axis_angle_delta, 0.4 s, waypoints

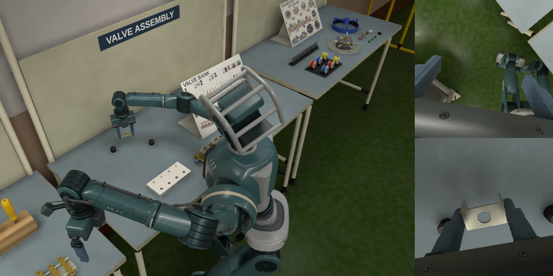R 605 -344 873, 0 0 -100, -87 -49 0, 52. L 395 427 1188, 0 0 -100, 0 -100 0, 110. Base. Camera 5 936 2039, 11 -74 -66, -99 -15 0

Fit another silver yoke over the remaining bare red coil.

right position: -5.9 14.7 4.4; rotation: -0.53 0.81 -0.25 0.1; gripper: 4.7
left position: 0.0 0.0 0.0
base: 0.0 0.0 0.0
